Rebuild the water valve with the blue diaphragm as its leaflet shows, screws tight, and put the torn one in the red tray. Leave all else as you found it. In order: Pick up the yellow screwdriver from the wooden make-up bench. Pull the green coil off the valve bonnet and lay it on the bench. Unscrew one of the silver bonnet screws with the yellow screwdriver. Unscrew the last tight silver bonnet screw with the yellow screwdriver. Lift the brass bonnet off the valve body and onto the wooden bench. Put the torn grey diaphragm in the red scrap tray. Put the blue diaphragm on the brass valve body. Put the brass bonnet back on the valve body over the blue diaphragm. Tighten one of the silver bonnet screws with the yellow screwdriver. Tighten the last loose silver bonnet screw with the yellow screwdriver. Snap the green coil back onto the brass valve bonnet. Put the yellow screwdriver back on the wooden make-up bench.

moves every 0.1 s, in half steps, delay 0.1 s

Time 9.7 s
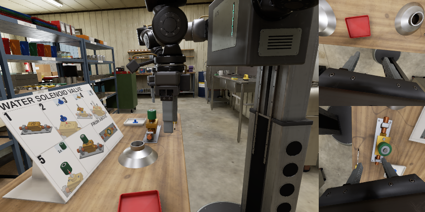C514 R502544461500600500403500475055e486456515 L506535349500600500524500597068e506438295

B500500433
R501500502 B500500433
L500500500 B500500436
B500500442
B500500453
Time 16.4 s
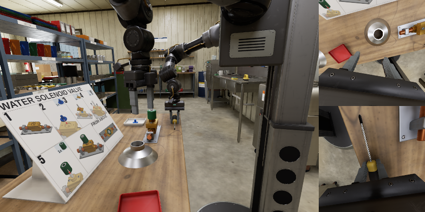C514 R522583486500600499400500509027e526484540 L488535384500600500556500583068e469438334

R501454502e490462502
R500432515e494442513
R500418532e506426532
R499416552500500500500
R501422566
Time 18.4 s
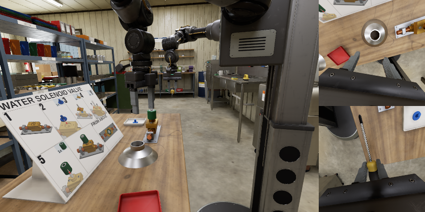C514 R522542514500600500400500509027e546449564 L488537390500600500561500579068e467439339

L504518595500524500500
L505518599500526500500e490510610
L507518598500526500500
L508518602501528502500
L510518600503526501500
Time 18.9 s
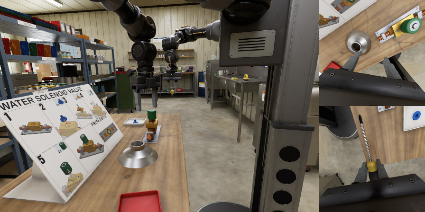C514 R522543514500600500400500509027e546449564 L489542416500600499578500563068e463443367

L508518600502526499500
L505516599500526500500e520510593
L502514596501526502500e526506591
L502514587501524502500e525508578
L504512580502522499500
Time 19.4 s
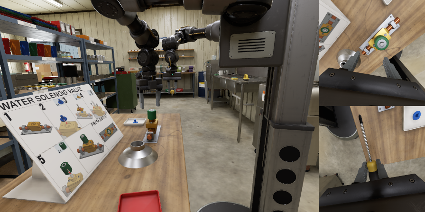C514 R522543514500600499400500509027e546449564 L490546443500600499591500542068e468447393

L502512559502516499500
L501510540503510501500
L499504520
hold
L502498499500500500500
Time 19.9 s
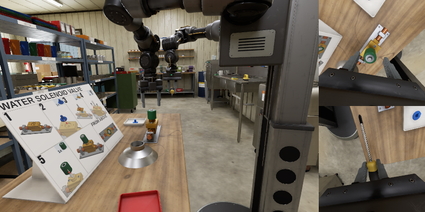C514 R522543514500600499400500509027e546449564 L491549455500600500595500532068e472449405

hold
L500500500
hold
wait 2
L499512486
L497526475
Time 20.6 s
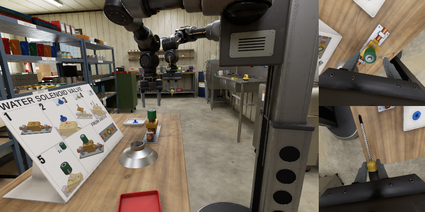C514 R522543514500600499400500509027e546449564 L491549455500600500595500532068e472449405

L496546480
L499558492
L502554499
L501538502
L500518500
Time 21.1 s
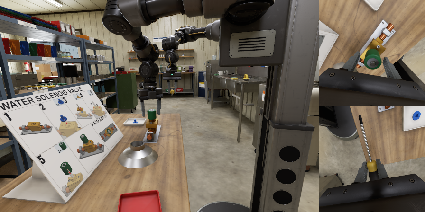C514 R522543514500600500400500509027e546449564 L490560451500600500595500532068e471458403

L502506499
hold
hold
L500500500500500500460
L500500500500500500460
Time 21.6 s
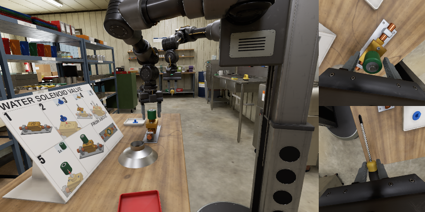C514 R522543514500600500400500509027e546449564 L491563451500600500595500532068e472460403

L500498500500500500460
L499498498500500500460
L499500498500500500460
L497500497500500500490
L497500497500500500490
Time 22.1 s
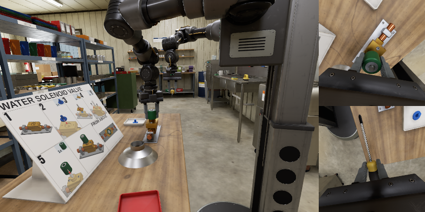C514 R522543514500600499400500509027e546449564 L491563452500600500595500532044e472460403

L497500497498500501490
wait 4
L497492497e501486504
L497482497
L497468497
L499462498
L497450499
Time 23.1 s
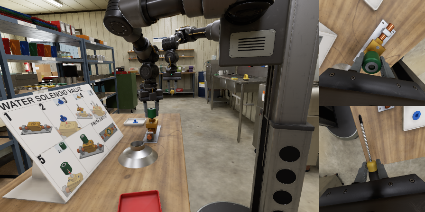C514 R522543514500600499400500509027e546449564 L491560452500600500595500532044e472457404

L497440499
L497448499
L499464498
L502482499
hold
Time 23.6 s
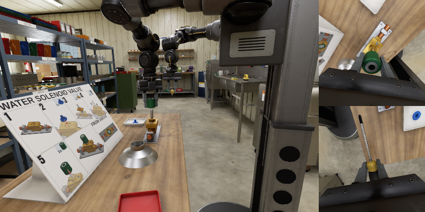C514 R522543514500600499400500509027e546449564 L490548451500600500595500532044e471449402

hold
hold
L517502483e498498494
L535504464e495498487
L555508444e489504477
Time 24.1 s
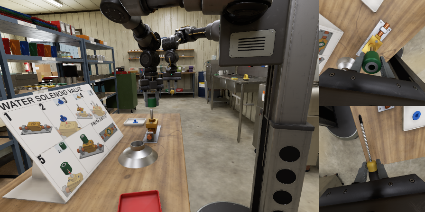C514 R522543514500600499400500509027e546449564 L493547449500600499595500532044e471448402

L568512428e489512478
L574520421e492520486
L569532425e496534495
L551564445e498564501
L529592471e503590503
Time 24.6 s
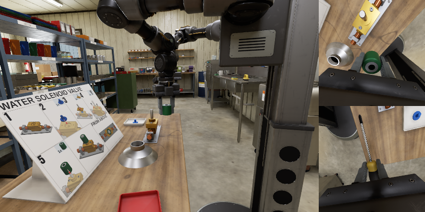C514 R522542514500600500400500509027e546449564 L510554431500600500595500532044e469453398

L513604489e508600499
L504600499e509588494
L500582500e510568494
L500562500
L500542500
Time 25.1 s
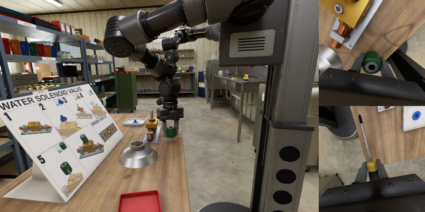C514 R522542514500600499400500509027e546449564 L512579428500600499595500532044e471476397

L501522502e504532488
L500510500e500518489
hold
hold
hold
L502504499500500500514
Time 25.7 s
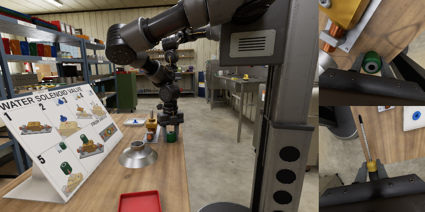C514 R522543514500600499400500509027e546449564 L512583429500600500595500532044e472482395

L502504499500500500513
hold
hold
L500502500
hold
hold
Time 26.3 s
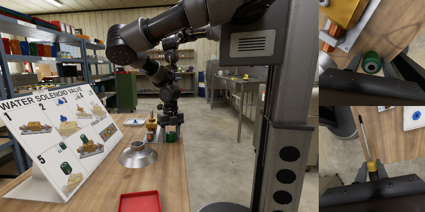C514 R522543514500600499400500509027e546449564 L513584429500600500595500532056e472482395

hold
R497498493501488502500 L500486500
R492498486500476504500 L500466500
R490498480500466504500e484494487 L498438501
R489496477500458506500 L500418500
R487494473501454508500 L500418500
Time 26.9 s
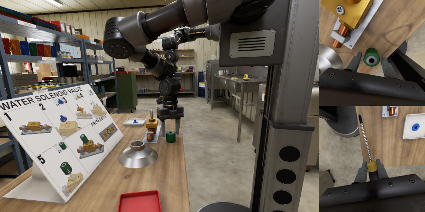C514 R520542511497600499401497489027e544448563 L512574429500600500595500532057e471477396

R486496471501452508500 L500432500500502500500
R486498471501450508500 L499448503504512494500
R486498469501448508500 L495462504507524486500e484466459
R486496469501450508500 L491464506513538480500
R486494469501450508500 L488460507519548477500
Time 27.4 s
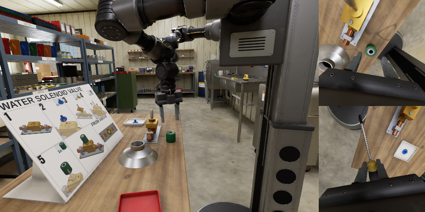C514 R516541504490599497416490446027e539449559 L512559429506600504598493520057e467463392

R486494469503450507500 L490458506526552479500
R484496470504450509500e478494478 L492458507529552482500
R484496470504452509500 L491458510533550487500
R486494469504452509500 L490460513537550490500
R486494469504450509500 L488464513541548494500
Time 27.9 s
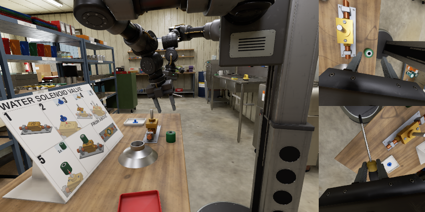C514 R512540495485599495451488414027e534448554 L509548432528594521593479469057e463459369

R486494469506450510500 L487466511544544497500
R486494469506450510500 L487468510546544501500e505506427
R486494469506452510500 L487468510548542507500
R486496471506452510500 L487470510548538511500
R486496471506452510500 L487472510547536516500
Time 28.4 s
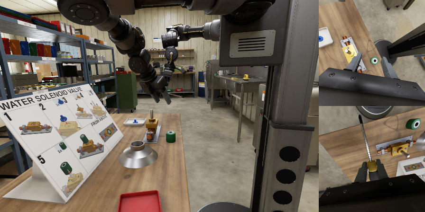C514 R508539487479597492496490401027e529449549 L505539435540581543572502430057e463461350

R486496471506452510500 L485476510549532519500
R486496471507452512500e486496482 L485476510550530523500
R487496468507452512500e483500479 L485476510550528528500
R486494469509452512500e483504479 L485478510547526531500
R486494471509452512500e486502482 L483480511546524535500
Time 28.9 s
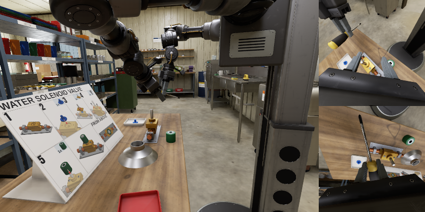C514 R504538479473596488541499409027e525449545 L501532438540565564544548424057e467466335

R486496471509452512500 L483484511545520538500
R484494472510452513500 L482484509544518541500
R484494470510452513500 L484486509543516543500e518522469
R486496469510452513500 L484486509542514546500
R486494469510454513500 L484488509538510547500
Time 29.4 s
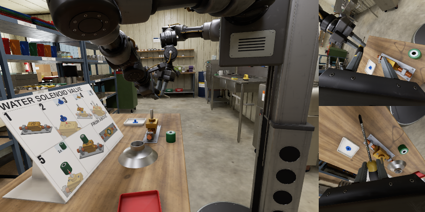C514 R500537471469594483576514436027e522450540 L497528440532549581506584447057e472472325

R486494471510456513500 L483490507535508551500
R488496475510458513500 L485492506533506549500
R492498480508468510500 L489496504524504538500
R495498487505480507500 L493498503515502526500
R498498494
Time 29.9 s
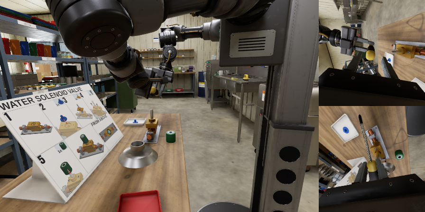C514 R497536464466592480591527468027e519452537 L493526442520536591467590472057e476480319

R500498500501498502500 L500500500503500503500
hold
hold
hold
R500500500
hold
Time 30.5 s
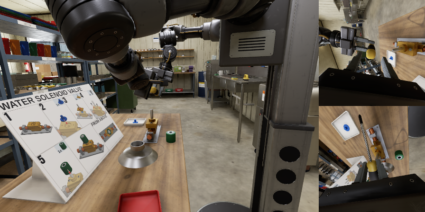C514 R497536464465591479591528470027e519452536 L492526442519534592464590474057e477481318

hold
L506504519498500501500
L509512539
L511518554e477516556
L509524561e478522565
L513524564
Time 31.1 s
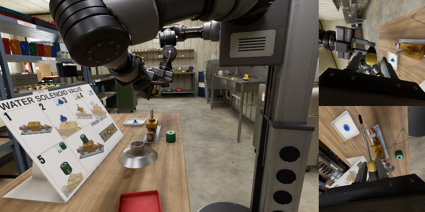C514 R497536464465591480591528470027e519452536 L494528451519535592464589474057e474483325

L514524561
L510518548500500500500
L506512532
L504506516
hold
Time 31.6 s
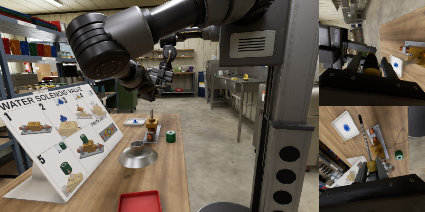C514 R497536464465591479591528470027e519452536 L497534463520535592464590474057e471490340

L500500500
hold
L500500500500500500460
L500500500500500500460
L500500500500500500460
L500500500500500500462
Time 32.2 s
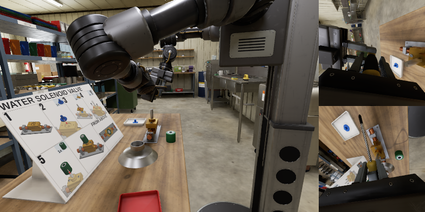C514 R497536464465591480591528470027e519452536 L497534463520535592464590474038e472490341

hold
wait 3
R502498499500500500529
hold
hold
R500500500
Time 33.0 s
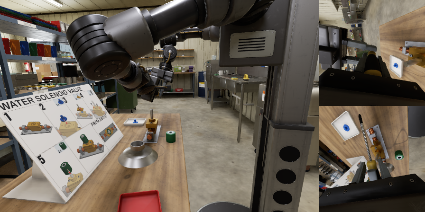C514 R497536464465592480591528470043e519452536 L497534463520535592464590474029e472490340

hold
hold
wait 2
R506484504
R514464509
R522440513e513438512
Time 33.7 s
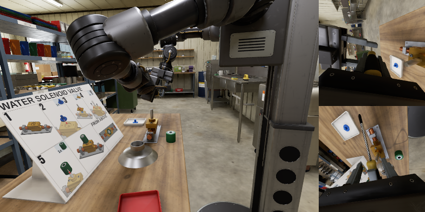C514 R497535464465592480591528470056e519451536 L497534463520535592464590474029e471490341

R527426515e520422512 L502498499499502503500
R522422513e523422510 L502496499490514513500
R516434509499502498500e523436510 L502496499481526523500
R508462510496512495500e517460510 L497494499475536529500
R504492516491526493500 L499494498472540533500
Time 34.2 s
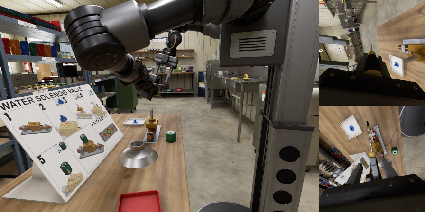C514 R503517467465591479591528470056e524433539 L497533463525543587454584472029e468484344

R506506521486542491500 L497492497471542535500
R510508524483552490500 L496494495469540536500
R513508527482558488500 L496492495469540536500
R511510528482558488500 L495492493471540535500
R510510526483556490500e512498514 L495492493471542535500e508406590
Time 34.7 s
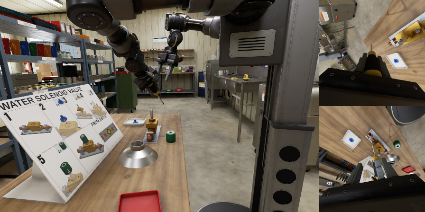C514 R505517473465592481574514434056e527432543 L496532462534572560421557477029e462459362

R510510526483558490500e514496514 L493490492471542535500e514406595
R511508528483558490500e515498516 L493490494471540535500e524414598
R511508528483558490500e514502518 L493490494470540533500e534424596
R510510526483558490500e513502516 L491492493470540533500e543430597
R510512524481558490500e515502516 L491492493471540535500e549436595
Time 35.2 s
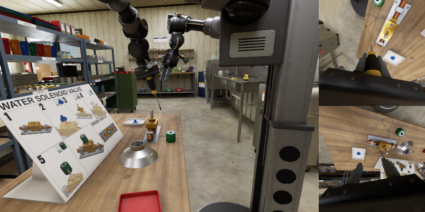C514 R507520480465593485529495404056e531432547 L494529460524594526403524500029e468436387

R508510525481558490500 L489494494473540535500e557444594
R509508527483558490500 L489498494474538532500
R510508526483558490500 L492512497484524519500
R510510526484558491500 L497524499495508509500
R508512525484558491500 L497520499
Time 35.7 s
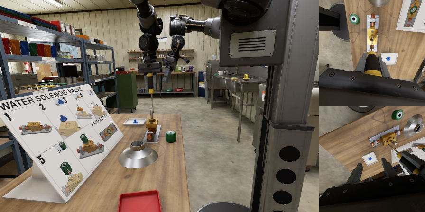C514 R510522488466593487475478406056e535433552 L491529459501600500404501530029e480424408

R507510523482558492500 L497508499500500500500
R508508525482558492500
R511508528484558491500e516498513
R511510528484558491500e516496513
R509510527482560492500
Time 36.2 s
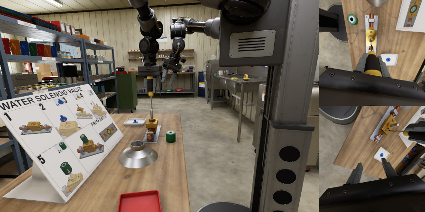C514 R512525495467594490429469437056e540435557 L491532459500600499405500530029e480426410

R508508525483558494500
R509510527484558493500
R509510527484558493500 L502498499
R510510526484558493500
R510510526484560493500
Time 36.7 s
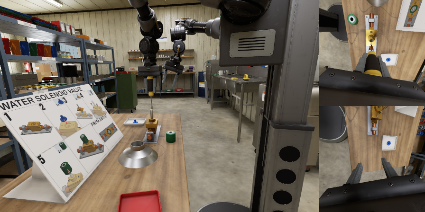C514 R515528502469595493406468490056e545436561 L491532459500600499405500530029e480426410

R510510526484560493500e521496515
R510508526484558493500
R510508526484558493500
R510510524485560495500
R508512525485560495500
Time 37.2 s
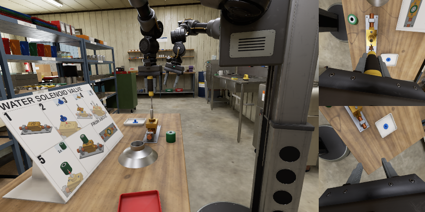C514 R517530509471596495414476545056e551437565 L491532459500600499405500530029e480426410

R509510527485560495500
R511510528485560495500
R511510528485558495500e524502512
R513510527485560495500
R512508525485560495500
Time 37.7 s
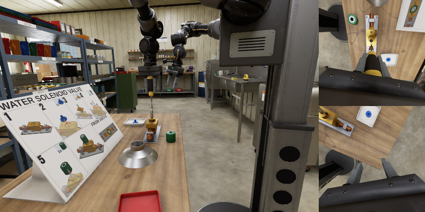C514 R520534516473596497451489587056e557439569 L491532459500600499405500530029e480426410

R510508524488556496500
R507506519492542497500
R504504511495528498500
R501502504497514499500
hold
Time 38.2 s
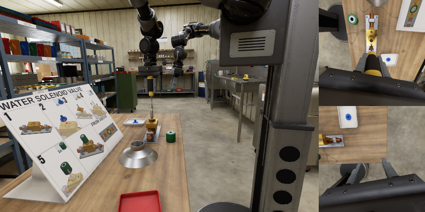C514 R522535522475597499493499600056e562440572 L491532459500600499405500530029e480426410

R500500500
hold
L500500500
L500506500502498499500
L500514500504496499500
L500520500504498499500
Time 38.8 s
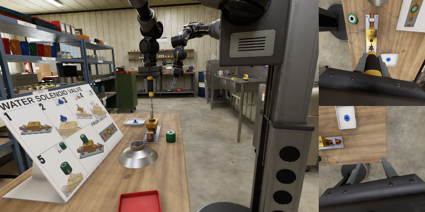C514 R522536522476597499495500600056e562440572 L491533459500600500404500529029e480427409

L500520500
L502514499
L502504499
hold
hold
hold
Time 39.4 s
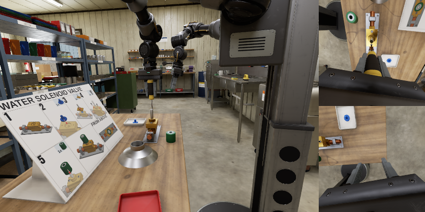C514 R522536522476597499495500600056e562440572 L491536459501600501404500529029e479430409

L500502500
L500506500
L500506500
hold
hold
L500508500
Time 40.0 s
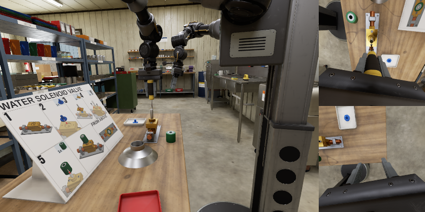C514 R522536522476597499495500600056e562440572 L491536459501600501404500529029e479430409

L500512500
hold
hold
hold
L497512499500478500500
L499512498500452500500
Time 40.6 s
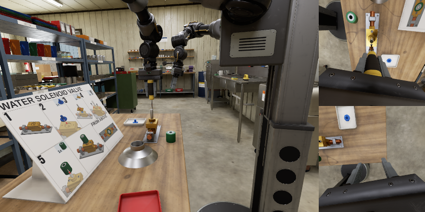C514 R522536522475597499495499600056e562440572 L491536459500600501404500527029e479430410

L499510496500420500500
L498510494500396500500
L497510493500384500500e487526490
L497510493500382500500
L499510492500384500500
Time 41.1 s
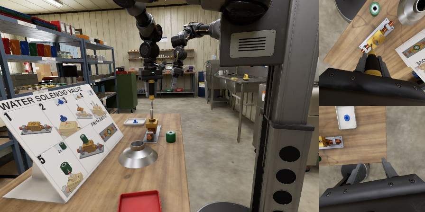C514 R522536522476597499495500600056e562440572 L491536458499600502416500446029e476435407

L501510491498382501500
L501510493497380499500
L501510493497382499500e493530499
L503510492497382499500e496526501
L506510493497382499500e502506506
